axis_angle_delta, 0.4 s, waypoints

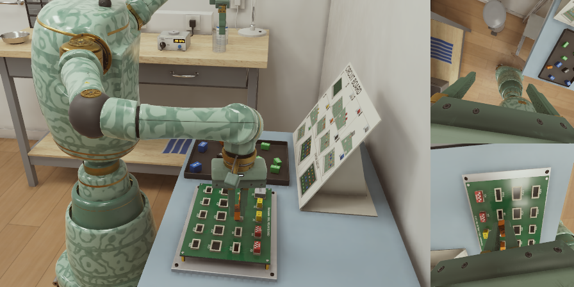R 481 -534 91, 0 1 -100, -100 -7 0, 12. L 427 210 317, 0 0 -100, 0 -100 0, 110. Base. Camera 461 -1264 654, -3 88 -48, 100 4 0

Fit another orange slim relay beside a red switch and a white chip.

right position: 0.5 -1.4 -1.6; rotation: -0.05 -0.01 -1.00 8.9; gripper: 0.0
left position: 0.1 0.0 0.0
base: 0.0 0.1 0.0
